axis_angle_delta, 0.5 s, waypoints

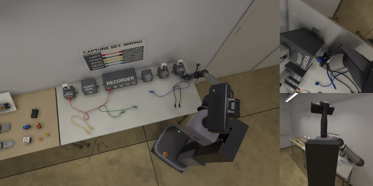R 350 -463 41, 89 45 -9, -7 -5 -100, 8, tips 13 30 104, 20 50 105, 5 50 105, -8 37 47. Base. Camera 251 407 1514, 20 -32 -93, -82 -57 1

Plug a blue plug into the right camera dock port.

position: 0.5 -0.5 0.1; gripper: 0.0; thumb: 0.2 1.3 -0.5; index: -0.1 -0.6 -0.2; middle: -0.1 -0.6 -0.3; ring: 0.0 0.0 0.0
